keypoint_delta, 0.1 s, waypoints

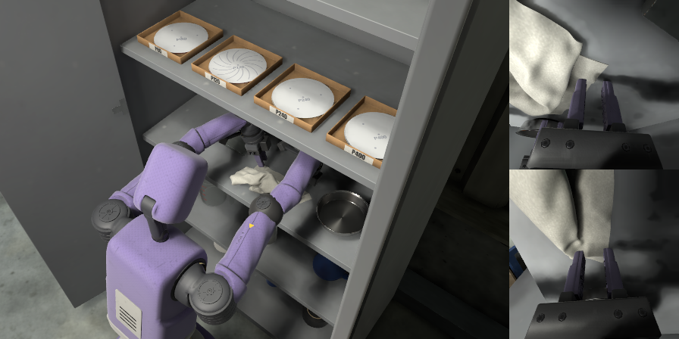R 133 1066 878, -12 99 10, 62 0 79, 22. L 20 1076 990, 26 96 -8, 32 0 95, 18. Camera 1110, 0 75 66, 100 0 0

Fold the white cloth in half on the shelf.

R500499501503501499503501498 L499501500502499505499500496
